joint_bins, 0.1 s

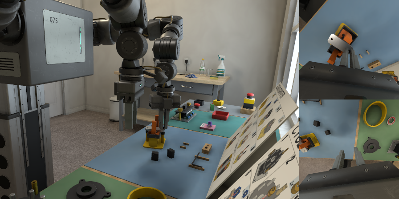R joints 109 19 -113 120 -67 8 2, 439 -139 160, 0 0 -100, 11 -99 0, 30. L joints 97 12 -113 103 -67 1 121, 480 95 79, 1 0 -100, 86 51 0, 7. Torso joints 738. Base. Camera 654 -676 361, -28 93 -23, 95 30 4

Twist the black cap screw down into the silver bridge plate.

128 128 128 128 128 128 128 70 129 128 125 128 131 129 94 1 128 128 128 128
